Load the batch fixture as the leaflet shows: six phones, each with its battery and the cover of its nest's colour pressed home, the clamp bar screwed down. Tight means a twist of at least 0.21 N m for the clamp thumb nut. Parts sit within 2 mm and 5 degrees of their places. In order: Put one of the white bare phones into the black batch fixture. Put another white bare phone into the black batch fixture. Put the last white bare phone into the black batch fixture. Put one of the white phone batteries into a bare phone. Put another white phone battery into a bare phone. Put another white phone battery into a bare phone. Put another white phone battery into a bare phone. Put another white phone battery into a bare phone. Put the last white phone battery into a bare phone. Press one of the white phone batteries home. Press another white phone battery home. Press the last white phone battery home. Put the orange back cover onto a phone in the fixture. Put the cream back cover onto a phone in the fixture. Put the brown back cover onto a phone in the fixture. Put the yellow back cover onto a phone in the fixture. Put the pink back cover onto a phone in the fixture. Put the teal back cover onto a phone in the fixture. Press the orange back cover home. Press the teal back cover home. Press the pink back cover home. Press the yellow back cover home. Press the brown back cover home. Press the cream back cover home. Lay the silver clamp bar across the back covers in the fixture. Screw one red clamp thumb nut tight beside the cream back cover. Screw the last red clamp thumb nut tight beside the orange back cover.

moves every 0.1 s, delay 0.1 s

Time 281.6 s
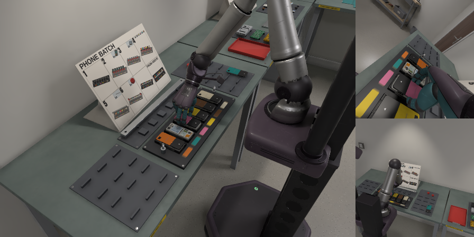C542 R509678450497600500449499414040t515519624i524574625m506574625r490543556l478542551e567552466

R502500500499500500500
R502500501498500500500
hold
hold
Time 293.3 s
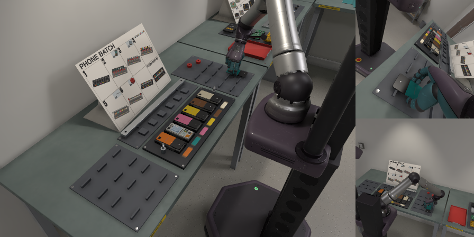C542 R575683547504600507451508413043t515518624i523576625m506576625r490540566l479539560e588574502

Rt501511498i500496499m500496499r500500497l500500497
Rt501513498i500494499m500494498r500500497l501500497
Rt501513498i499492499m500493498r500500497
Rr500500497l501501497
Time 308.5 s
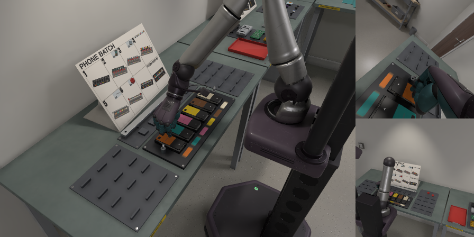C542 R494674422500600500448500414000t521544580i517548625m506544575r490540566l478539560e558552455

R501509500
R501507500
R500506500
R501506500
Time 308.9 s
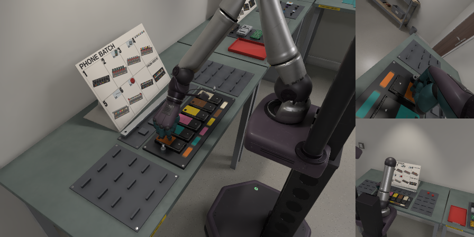C542 R494677422499600500448500414000t521544580i517548624m506544575r490540566l478539560e556554457

R501506501i500501500
hold
Ri500501500
Ri500501501
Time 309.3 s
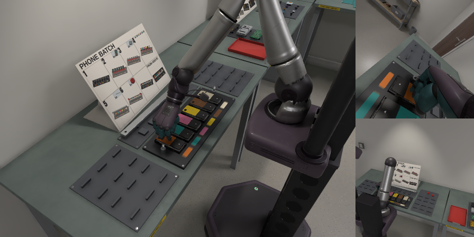C542 R493677421499600500448500414000t521544580i518546623m506544575r490540566l478539560e555554458

Ri499502501
hold
hold
R503502502
R503499502i499503501
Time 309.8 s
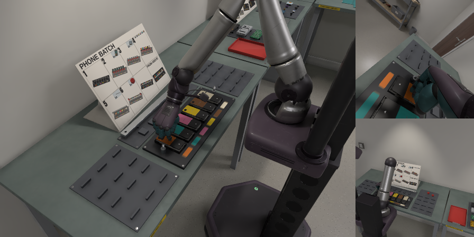C542 R493677421499600500448499414000t521544580i518545624m506544575r490540566l478539560e555554458

R503494501
R503489501i500503501
R505486506
R508486513i500501500
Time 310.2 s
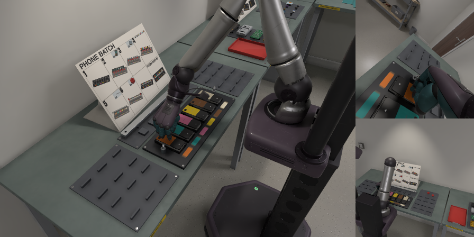C542 R494676422499600500448500414000t521544580i517549625m506544575r490540566l478539560e556553457

R513492522i500499500
R516496528
R519500530e512496505
R518500528
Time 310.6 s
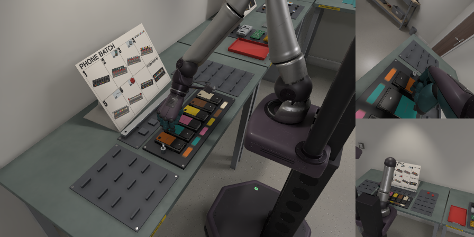C542 R497673429499600500448500414000t521544580i517548625m506544575r490540566l478539560e561551457

R515502521
R510504513
R505505507
hold
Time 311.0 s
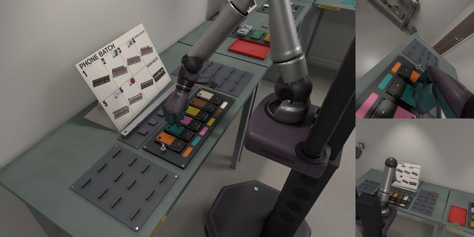C542 R502674435499600500448500414000t521544580i517548625m506544575r490540566l478539560e564550458

hold
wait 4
R501502500
R501505499
R502507499
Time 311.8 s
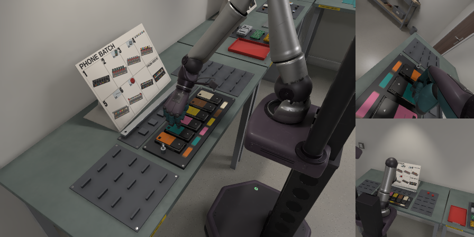C542 R502675435499600500448500414000t521544580i517548625m506544575r490540566l478539560e564551459

R502507499
R502507500
R502507500
R502506500
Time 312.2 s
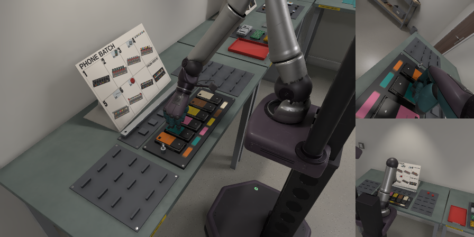C542 R502677435499600500448500414000t521544580i517548625m506544575r490540566l478539560e562552461

R502507501
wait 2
Ri499503501
hold
Ri499504501
hold
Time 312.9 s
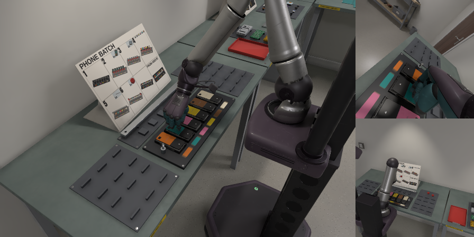C542 R502677435499600500448499414000t521544580i517546624m506544575r490540566l478539560e562552461

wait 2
R502503501i499503501
R502499501
R502495501i499505502
R502490502i499505502
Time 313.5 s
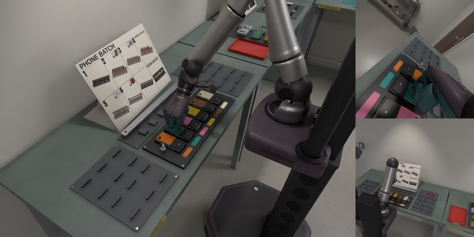C542 R502677435499600500448500414000t521544580i517546624m506544575r490540566l478539560e562552461

R504487506
R507487511i500499500
R511491518i500498499
R513496523
